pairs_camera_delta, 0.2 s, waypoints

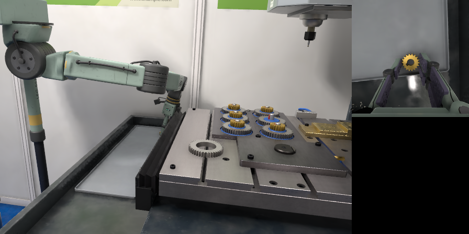R -55 64 1289, -27 90 35, 28 -27 92, 38. Base. Camera 1111, 4 -95 -29

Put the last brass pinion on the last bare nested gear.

position x=+1 y=-24 z=-10 rotation rx=+0.0 ry=+0.5 rz=+0.1 grip=-12
